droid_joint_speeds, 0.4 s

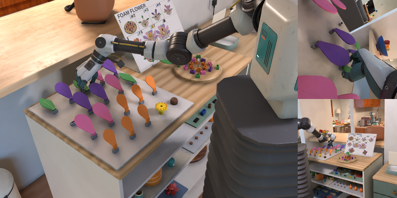R joints 41 28 51 49 -62 -75, 609 -458 38, 24 -24 -94, 71 71 0, 16, tips 15 25 124, 15 69 126, 7 43 74, -10 40 66, -21 39 59. Torso joints 397. Base. Camera 421 653 774, -6 -80 -59, -100 9 -2

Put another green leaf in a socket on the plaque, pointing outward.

[0.00, 0.00, -0.01, 0.00, 0.01, -0.01, 0.85, 0.000, 0.006, 0.000, 0.000, -0.007, 0.000, 0.000, 0.000, 0.000, 0.000, 0.000, 0.000, 0.000, 0.000, 0.000, 0.000, 0.000, 0.000, 0.000]
